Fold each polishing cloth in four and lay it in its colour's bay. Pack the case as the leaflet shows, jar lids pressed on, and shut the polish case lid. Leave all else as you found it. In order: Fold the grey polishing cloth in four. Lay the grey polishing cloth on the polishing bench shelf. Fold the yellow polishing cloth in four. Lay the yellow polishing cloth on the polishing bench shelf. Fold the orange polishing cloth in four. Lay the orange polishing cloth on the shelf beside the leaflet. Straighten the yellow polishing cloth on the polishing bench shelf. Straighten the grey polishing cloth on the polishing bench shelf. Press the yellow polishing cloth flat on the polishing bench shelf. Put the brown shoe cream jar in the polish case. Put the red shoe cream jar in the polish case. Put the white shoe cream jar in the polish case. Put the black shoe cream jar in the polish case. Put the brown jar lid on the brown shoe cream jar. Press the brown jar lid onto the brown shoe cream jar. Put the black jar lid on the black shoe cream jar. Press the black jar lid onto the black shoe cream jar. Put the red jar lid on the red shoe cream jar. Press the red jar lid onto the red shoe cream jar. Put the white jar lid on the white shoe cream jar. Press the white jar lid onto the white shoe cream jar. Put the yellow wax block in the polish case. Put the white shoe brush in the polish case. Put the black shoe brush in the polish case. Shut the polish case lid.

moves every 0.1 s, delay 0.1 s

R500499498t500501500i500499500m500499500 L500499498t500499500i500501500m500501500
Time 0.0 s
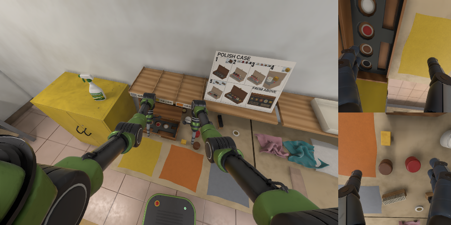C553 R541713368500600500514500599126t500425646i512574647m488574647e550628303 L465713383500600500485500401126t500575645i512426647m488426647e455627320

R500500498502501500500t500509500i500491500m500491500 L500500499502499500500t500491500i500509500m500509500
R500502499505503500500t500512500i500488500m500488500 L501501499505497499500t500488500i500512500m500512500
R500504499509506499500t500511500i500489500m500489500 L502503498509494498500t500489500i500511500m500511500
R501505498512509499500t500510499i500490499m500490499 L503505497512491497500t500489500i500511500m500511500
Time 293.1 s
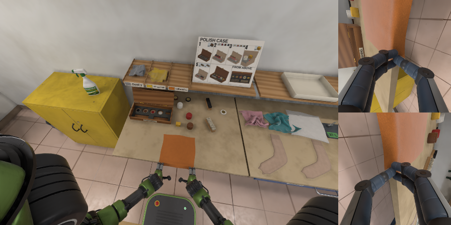C554 R540751314510557582507418557000t500494644i512502646m488502646e572656218 L487752322511557581492582443000t500505644i512498646m488498645e431656237

R499500497501500500500t500506497i500495498m500495498 L500500498501500500500t500494497i500505498m500505498
R499500495503500500500t500496500i500506500m500506500 L499500496503500499500t500505500i500494500m500494500
R499500492505500500500t500484502i500518501m500518501 L499501492505500499500t500517501i500481501m500482501
R499500490506500499500t500480502i500522501m500522501 L498501490506500499500t500520502i500478501m500478501
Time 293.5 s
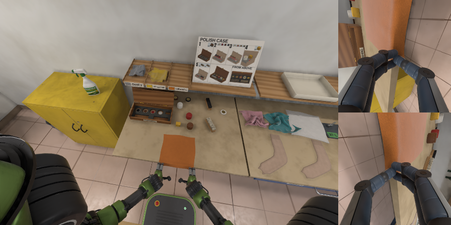C554 R540751314510556582507417556000t500494644i512502645m488502645e573655218 L487752321511556582493583444000t500506644i512498645m488498645e430656237

R498501490507500499500 L499502490507500499500
R498503491507500499500 L499503492507500499500
R499505493508500499500 L499505494508500499500
R500506495508500499500 L499506496508500499500
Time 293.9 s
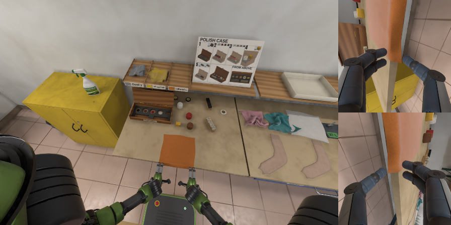C554 R540752311511549586506413549031t500475646i512523646m488523647e576655219 L486752318511549586493587451031t500525645i512477646m488477646e428655239

R500507498508500499500m500501500 L500506498508500499500
R500506501508500499500 L501506500508500498500
R499504504507500499500 L501505503507500499500
R500503506506500499500 L501504505506500499500
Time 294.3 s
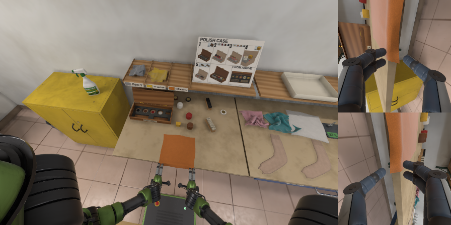C554 R540754311512541590505409541033t500474646i512524646m488524647e577655221 L486754318512541590495591459032t500525645i512476646m488476646e427656241

R500502508505500500500 L501502508505500499500
R501502509504500500500 L502501509504500499500
R501501508504500500500 L501501508503500499500
R502501507 L501501506503500500500
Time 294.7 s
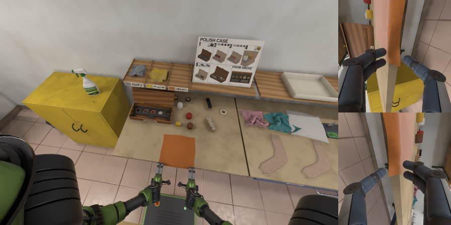C554 R540754313512536593505407535033t500474646i512524646m488524647e575656223 L487755321512536593496593464032t500525645i512476646m488476646e430656243

L500501503502500500500
hold
hold
hold
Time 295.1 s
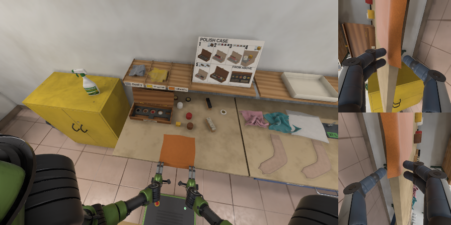C554 R540755315512534593505406534033t500474646i512524646m488524647e573656224 L487755322512534593496594466032t500525645i512476646m488476646e431657243

R500502499t500496500i500504500m500504500 Lt500504500i500496500m500496500
R500503500t500490500i500510500m500510500 Lt500510500i500490500m500490500
R500503501 L500500502
R500501503 L500500503
R500500505 L501499505
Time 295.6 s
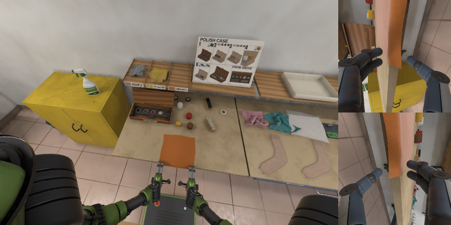C554 R540755315512534593505406534049t500466646i512532647m488533647e573657224 L487755322512534593496594466049t500534646i512468646m488468647e431657243

R500500506 L501499506
R501500507 L501499507
R501500507 L501499506
R501498506 L500498505
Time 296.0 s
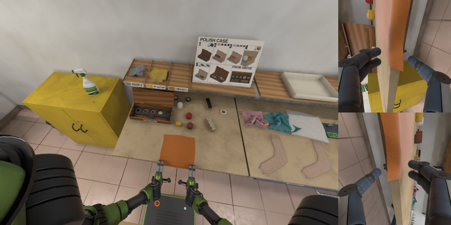C554 R540755317512534593505406534052t500465646i512534647m488534647e572657225 L487755324512534593496594466052t500535645i512466646m488466646e433657243

R501497504 L500497503
R501495502 L500495502
R500493500 L500493501
R500492500 L500492500
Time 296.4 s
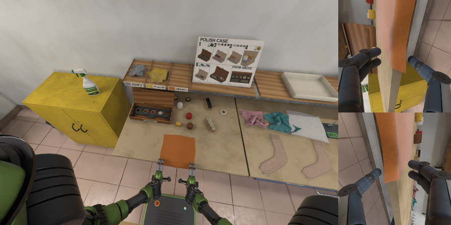C554 R541755318512534593505406534052t500465646i512534647m488534647e571657224 L487754325512534593496594466052t500535645i512466646m488466646e433657243

R500491499 L500491500
R500491499 L500492499
R500491499 L501492499
R500492498 L500492498
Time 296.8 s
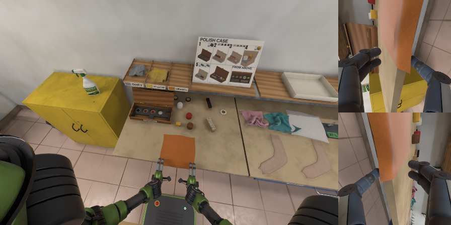C554 R541752318512534593505406534052t500465646i512534647m488534647e572656223 L487752325512534593496594466052t500535645i512466646m488466646e432657242

R500492498 L500492498
R500492498 L499492498
R499492498 L499493498
R500493498 L499494498
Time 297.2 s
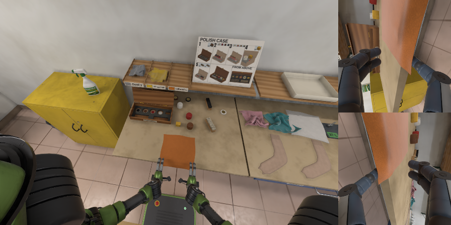C554 R541749318512534593505406534052t500465646i512534647m488534647e574656221 L487749325512534593496594466052t500535645i512466646m488466646e430656241

R500495499 L499495498
R500497499
L500498499
hold
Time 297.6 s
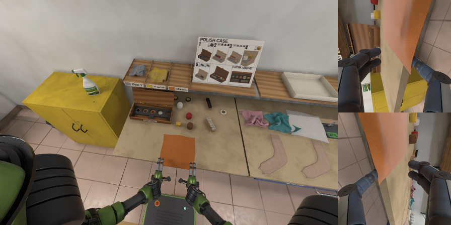C554 R541748317512534593505406534052t500465646i512534647m488534647e575656220 L487748324512534593496594466052t500535645i512466646m488466646e428656240

hold
Rt500505500i500495500m500495500 Lt500495500i500505500m500505500
R500501500 L500501499
R500502500t500505500i500495500m500495500 L500502499t500495500
R500503500t500505500i500495500m500495500 L500503499t500495500i500505500m500505500
Rt500505500i500495500m500495500 L500503499t500495500i500505500m500505500
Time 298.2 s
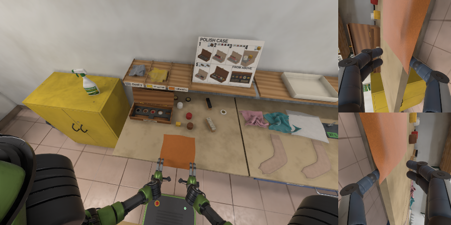C554 R541748318512534593505406534044t500469646i512530647m488530647e575656220 L487748324512534593496594466044t500531646i512470646m488470647e428656240

R500502499t500505500i500495500m500495500 L500503499t500495500i500505500m500505500
R500502499t500505500i500495500m500495500 Lt500495500i500505500m500505500
Rt500505500i500495500m500495500 Lt500495500i500505500m500505500
Rt500505500i500495500m500495500 L500501500t500495500i500505500m500505500
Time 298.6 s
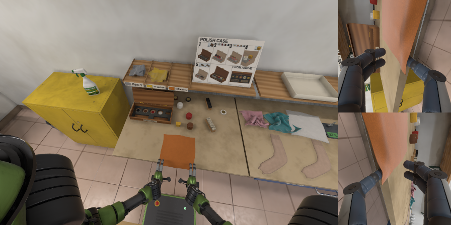C554 R541749317512534593505406534033t500475646i512524647m488525647e574656221 L487749324512534593496594466033t500525645i512475646m488475647e429656240

Rt500505500i500495500m500495500 Lt500495500i500505500m500505500
Rt500505500i500495500m500495500 Lt500495500i500505500m500505500
Rt500505500i500495500m500495500 Lt500495500i500505500m500505500
Rt500505500i500495500m500495500 Lt500495500i500505500m500505500
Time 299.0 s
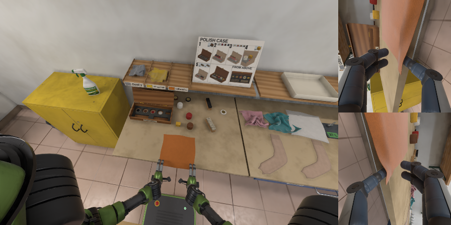C554 R541749317512534593505406534021t500480646i512519647m488519647e574656221 L487749324512534593496594466021t500519645i512481646m488481647e429656240

Rt500505500i500495500m500495500 Lt500495500i500505500m500505500
Rt500506500i500495500m500495500 Lt500495500i500505500m500505500
Rt500506500i500495500m500495500 Lt500495500i500505500m500505500
Rt500507499i500495500m500495500 Lt500495500i500505500m500505500
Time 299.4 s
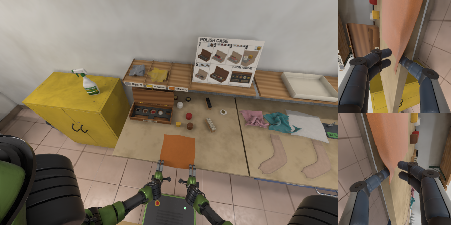C554 R541749317512534593505406534012t500485646i512513647m488514647e574656221 L487749324512534593496594466010t500513646i512486647m488486647e429656241

Rt500507499i500495500m500495500 Lt500495500i500505500m500505500
Rt500508499i500495500m500495500 Lt500495500i500505500m500505500
Rt500506500i500495500m500495500 Lt500495500i500505500m500505500
R500500500t500505500i500495500m500494500 Lt500495500i500505500m500505500
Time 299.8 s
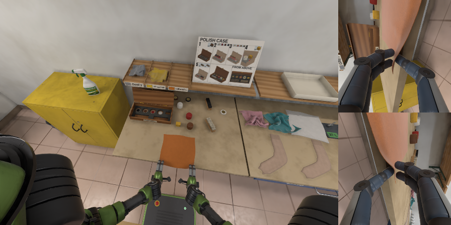C554 R541749318512534593505406534000t500492646i512508647m488508647e574656221 L487749324512534593496594466000t500508646i512492647m488492647e429656241

Rt500506500i500494500m500494500 Lt500494500i500506500m500506500
Rt500504499i500496499m500496499 Li500507499m500507499
Rt500507497i500494498m500494498 Lt500494497i500505498m500505498
Rt500512495i500490496m500491496 Lt500489495i500509496m500509496
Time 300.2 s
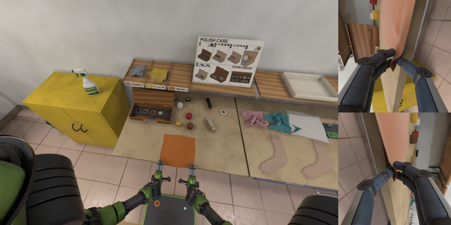C554 R541749317512534593505406534000t500494647i512506648m488506648e574656221 L487749324512534593496594466000t500506647i512494648m488494648e429656240

Rt500514493i500489495m500489495 Lt500485493i500512495m500512495
Li500512495
Lm500511495
hold
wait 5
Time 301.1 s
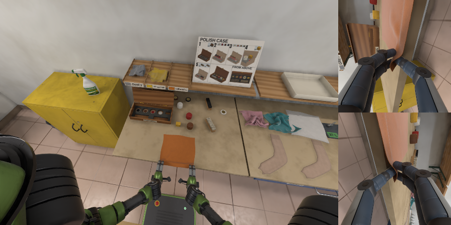C554 R541749317512534593505406534000t500495646i512505648m488505648e574656221 L487749324512534593496594466000t500505647i512495648m488495648e429656240

hold
hold
hold
hold
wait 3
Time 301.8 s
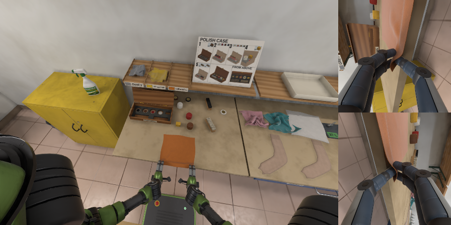C554 R541749317512534593505406534000t500495646i512505648m488505648e574656221 L487749324512534593496594466000t500505647i512495648m488495648e429656240

hold
hold
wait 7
R500495496 L500495496499500500500
R499490493498500500500 L499491493498500500500
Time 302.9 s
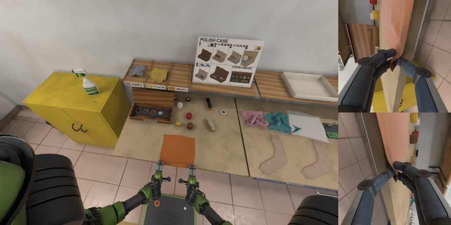C554 R541749317512534593505406534000t500495646i512505648m488505648e574656221 L487749324512534593496594466000t500505647i512495648m488495648e429656240

R498485488497500500500 L498485488497500501500
R498481484496500500500 L497482485496500501500
R497479482496500500500 L497480483495500501500
R498479481495500501500 L496479482495500501500
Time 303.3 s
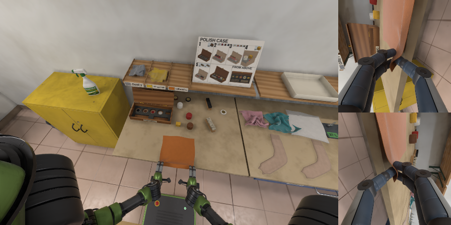C554 R540745314512537592505407536000t500495646i512505648m488505648e578654218 L487745321512537592495593464000t500505647i512495648m488495648e425655239

R498479481495500501500 L497478482496500500500
R498478481496500501500 L497477482496500500500
R498477482496500500500 L497477482496500500500
R498477483497500500500 L497477483496500501500
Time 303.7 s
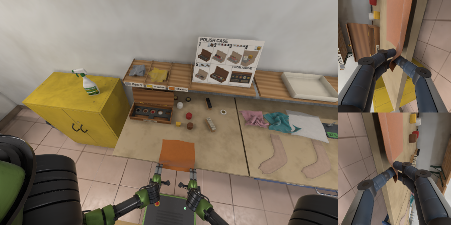C554 R540739308512542590506409541000t500495646i512505648m488505648e585652215 L486739315512542590495591459000t500505647i512495648m488495648e417652237

R498476484497500500500 L498476484
R498476484 L498476485498500501500
R498476485498500501500 L498476485498500500500
R499476485498500501500 L498476485498500500500
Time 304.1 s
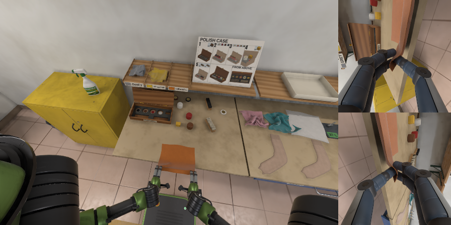C554 R539731303512545589506411545000t500495646i512505648m488505648e592649214 L485731310512545588494589455000t500505647i512495648m488495648e410649238

R499476486498500501500 L498476485498500500500
R498476486498500500500 L497476486498500501500
R498476486497500500500 L497476486498500501500
R498476486 L498476487497500500500
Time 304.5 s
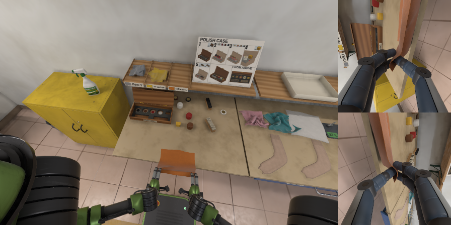C554 R538723298511547587506412547000t500495646i512505648m488505648e599646214 L484723305512547587494588453000t500505647i512495648m488495648e404646241

R498474488498500500500 L499475489
R499473489498500500500 L499474491498500500500
R499472492497500500500 L499473493498500501500
R500472495 L500473494497500501500
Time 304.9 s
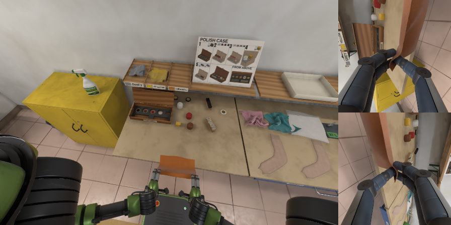C554 R538715294511550586506413549000t500495646i512505648m488505648e605644216 L484716301512550586494587450000t500505647i512495648m488495648e399644243

R500476497498500500500 L500477496
R500482498 L499482498
R500489498 L499489499
hold
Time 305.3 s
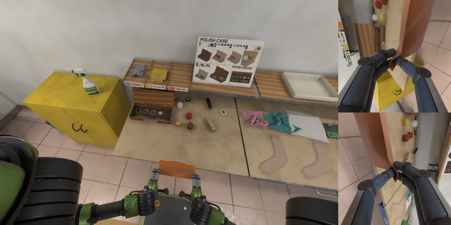C554 R538707292511552585506415552000t500495646i512505648m488505648e607642215 L484708300512552584493585448000t500505647i512495648m488495648e397643243

hold
L500499500
hold
R500500500
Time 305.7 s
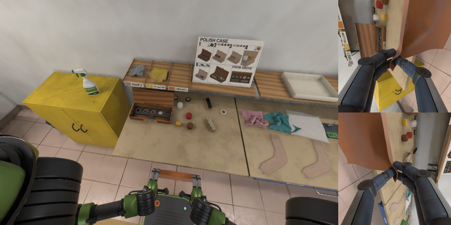C554 R538706292511552585506415552000t500495646i512505648m488505648e607642216 L484707300511552584493585448000t500505647i512495648m488495648e397642243

hold
hold
hold
R501504505 L501505504
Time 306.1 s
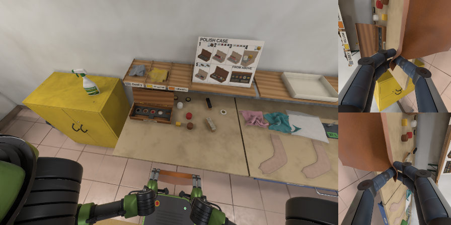C554 R538706292511552585506415552000t500495646i512505648m488505648e607642216 L484706300511552584493585448000t500505647i512495648m488495648e397642243

R502510509499500501500 L502510509499500500500
R502516515 L502516514
R502519518 L501519518
R503522521499500500500 L501522520499500500500
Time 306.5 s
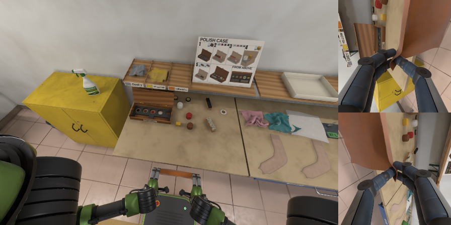C554 R538709295511553584507415552000t500495646i512505648m488505648e604643212 L484709302511553584493585448000t500505647i512495648m488495648e399643240

R504523523 L501523522
R504523524499500500500 L502522524499500500500
R504521525499500500500 L502521526
R504518526498500500500 L503519527498500500500
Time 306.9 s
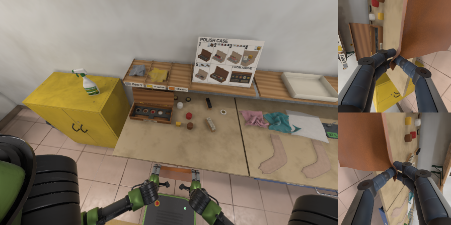C554 R539715301511553584507415553000t500495646i512505648m488505648e593646207 L485716308511554584493584447000t500505647i512495648m488495648e407646232

R505514527 L503517528
R505511529498500500500 L503514530498500501500
R505510530 L503511531498500501500
R505509531498500500500 L504508531
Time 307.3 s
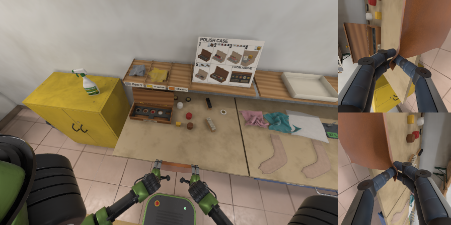C554 R540721311511555583507416554000t500495646i512505648m488505648e582650207 L486722318511555583493583445000t500505647i512495648m488495648e418650229

R504508532 L505507531
R504506532 L505505531499499500500
R504504531499500500500 L505503532
R505502531 L505502532
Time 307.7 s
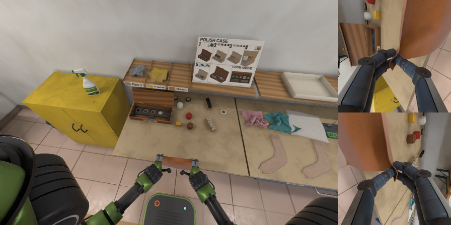C554 R541724321511556582507417556000t500495646i512505648m488505648e573653211 L487725328511556582492583444000t500505647i512495648m488495648e427653231

R505501532 L505502533
R505501533 L505501533
R505501533 L505500533
R505501532 L504500532
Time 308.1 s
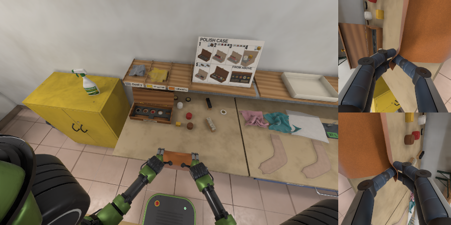C554 R543725331510557582507418556000t500495646i512505648m488505648e567656218 L488726339511557582493582444000t500505647i512495648m488495648e435656236

R505500532 L504500532
R505500532 L504500532
R505500533 L505499533
R505500532 L504500532
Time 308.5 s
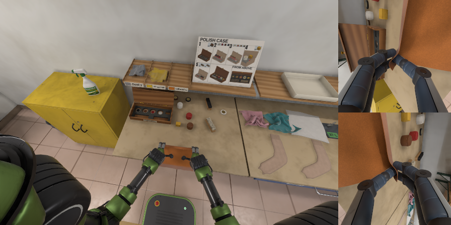C554 R544725342510557582507418556000t500495646i512505648m488505648e563658226 L490726349511557582493582444000t500505647i512495648m488495648e441658242

R505501532 L504501532
R505500531 L504501532
R505499530 L505500531
R504499525 L504499526
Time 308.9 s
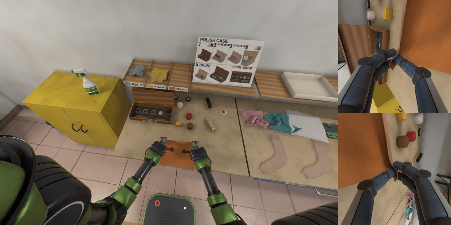C554 R546726352510557582507418556000t500495646i512505648m488505648e560659235 L491726360511557582493582444000t500505647i512495648m488495648e447659250

R503500520 L503499520
R502500512 L501499512
hold
hold
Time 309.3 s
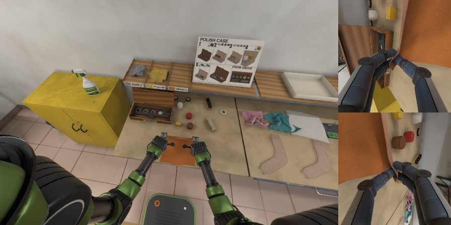C553 R546724355512557581508418556000t500495646i512505648m488505648e556657237 L492724363512557581492582444000t500505647i512495648m488495648e448657253

L500499500
hold
hold
hold
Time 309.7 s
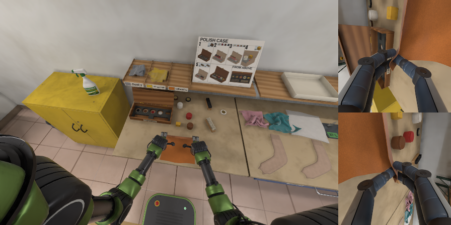C554 R547726360510557582507418556000t500495646i512505648m488505648e558659242 L492726368511557582493582444000t500505647i512495648m488495648e450659257

hold
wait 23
R500501495 L500502494
R499504490 L499504489
R498507484 L498507483
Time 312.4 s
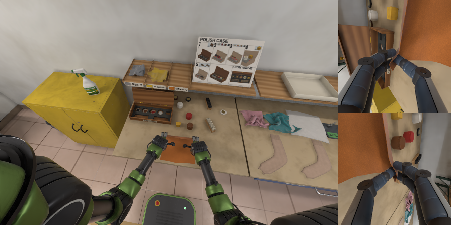C553 R546724356512557581508418556000t500495646i512505648m488505648e556657237 L492724364512557581492582444000t500505647i512495648m488495648e448657254

R497509481 L497508480
R497511478 L497509477
R497511478 L497509477
R498511477 L497510477
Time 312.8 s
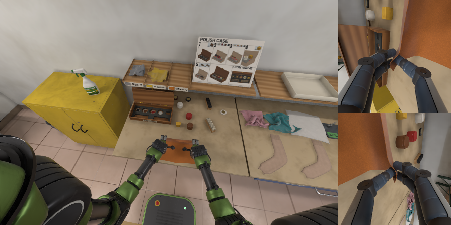C553 R546727350512557581508418556000t500495646i512505648m488505648e557657233 L491727358512557581492582444000t500505647i512495648m488495648e446657250

R498511477 L498510477
R498512478 L498511477
R498513478501500500500 L497512477
R498513479 L497513478501500500500
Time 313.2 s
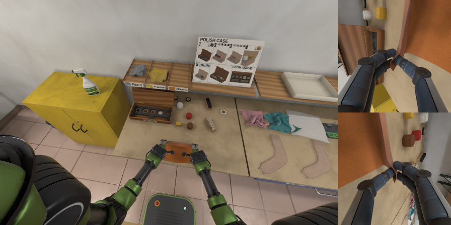C554 R546733348511557582507418556000t500495646i512505648m488505648e560659233 L491733355510557582493582444000t500505647i512495648m488495648e446659248

R498514479502500500500 L497515478
R498514480 L497515479502500500500
R497515479502500500500 L496515480
R497515479 L496515480502501499500
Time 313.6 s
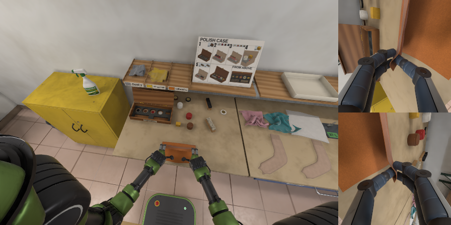C554 R545737342511556582507417555000t500495646i512505648m488505648e562658229 L490737348510556582493583445000t500505647i512495648m488495648e443658245

R497516480502500500500 L497516480
R498517480 L497517480502500499500
R497517481502500500500 L497516481502500500500
R497514485 L497513484
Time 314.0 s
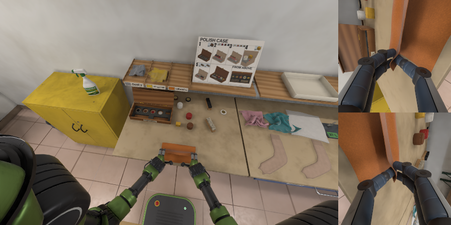C554 R544742336511554583507416554000t500495646i512505648m488505648e564658226 L490742343511554583493584446000t500505647i512495648m488495648e440658242

R498511488 L498510487501500500500
R499506492 L499506492
hold
L500501498
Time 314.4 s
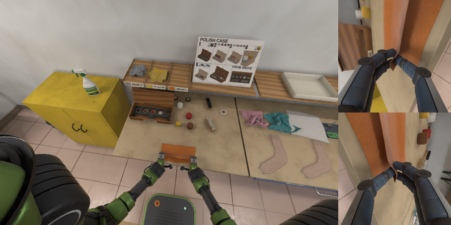C554 R543746332511553584507415552000t500495646i512505648m488505648e565658224 L489746338511553584493585447000t500505647i512495648m488495648e439658241

hold
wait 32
R500499499t500511495i500490496m500491496 L499499498t500487493i500510495m500510495
R500499498t500503497i500498497m500498497 Lt500496496i500503497m500502497
R500498498t500492499i500507499m500508499 L499499497t500507498i500493498m500493498
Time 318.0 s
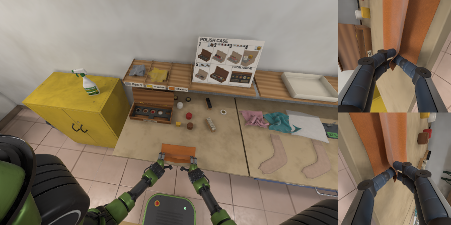C554 R543747331511553584507415553000t500495646i512505648m488505648e565658224 L489747337511553584493585447000t500505647i512494648m488495648e439658241

R500498497t500487499i500512499m500512499 L499499497t500513499i500489499m500488499
R499498497t500486500i500512500m500513500 L499498496t500514500i500487500m500487500
R499498496t500491500m500508500 L499498495t500509500i500492500m500491500
R499498493t500497500i500503500 L499498492t500503500m500496500
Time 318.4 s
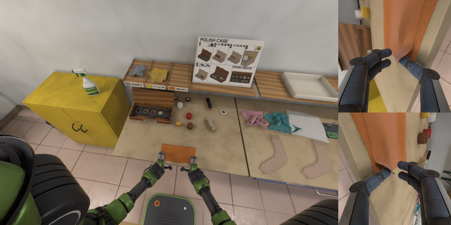C554 R543746330511553584507415553016t500483645i512516647m488516646e565657223 L489746337511553584493585447016t500517645i512484646m488484646e438657241

R499497488 L498499489
R498496482 L497497484
R498495478 L497495480499500500500
R498493476 L496492478498500500500
